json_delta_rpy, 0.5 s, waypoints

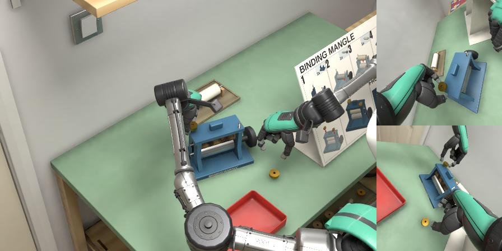R 454 23 922, 0 0 -100, 96 29 0, 26, tips 15 18 125, 16 75 126, 6 44 74, -10 40 66, -21 39 59. L 642 143 960, 2 0 -100, -48 88 -1, 18, tips 15 -24 124, 15 -71 125, 6 -43 74, -10 -40 66, -22 -39 60. Base. Camera -108 850 1967, 52 -49 -70, -68 -74 1

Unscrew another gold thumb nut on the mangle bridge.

{"right": {"position": {"x": -0.3, "y": -0.3, "z": 0.1}, "thumb": {"thumb_x": 0.1, "thumb_y": 0.4, "thumb_z": 0.0}, "index": {"index_x": 0.0, "index_y": -0.1, "index_z": 0.0}, "middle": {"middle_x": 0.0, "middle_y": 0.2, "middle_z": -0.4}, "ring": {"ring_x": 0.0, "ring_y": 0.3, "ring_z": -0.7}, "little": {"little_x": 0.5, "little_y": 0.0, "little_z": -0.2}}, "left": {"position": {"x": -2.9, "y": 2.5, "z": -0.8}, "rotation": {"roll": 0.0, "pitch": 0.0, "yaw": -2.0}, "grip": 0.18, "thumb": {"thumb_x": 0.1, "thumb_y": 0.2, "thumb_z": 0.0}, "index": {"index_x": -0.2, "index_y": 1.3, "index_z": -0.1}, "middle": {"middle_x": -0.1, "middle_y": -0.3, "middle_z": 0.4}, "ring": {"ring_x": 0.0, "ring_y": -0.9, "ring_z": -0.3}, "little": {"little_x": 0.2, "little_y": 0.1, "little_z": -0.7}}, "base": {"forward": 0.4, "left": 0.0, "turn_left": 0.0}}
